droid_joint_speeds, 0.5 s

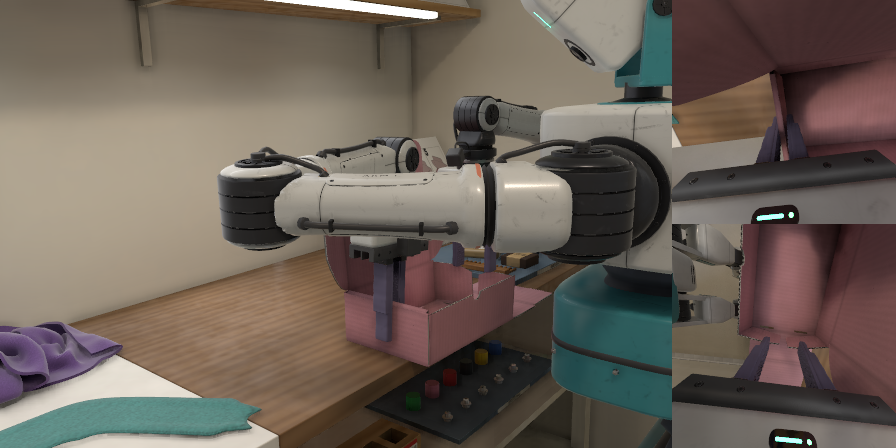R joints 93 38 -79 119 98 -100 -8, 370 -128 88, 1 0 -100, 100 -2 1, 53. L joints 90 34 -87 118 91 -97 82, 372 121 37, 1 7 -100, -2 -100 -7, 11. Torso joints 311. Base. Camera -168 806 380, 67 -72 -20, -74 -67 -4

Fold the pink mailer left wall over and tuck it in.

[0.00, 0.00, 0.00, 0.00, 0.00, 0.00, 0.00, 0.58, 0.00, 0.00, -0.01, 0.01, -0.01, 0.00, 0.00, 0.94, 0.000, 0.000, 0.000, 0.000]
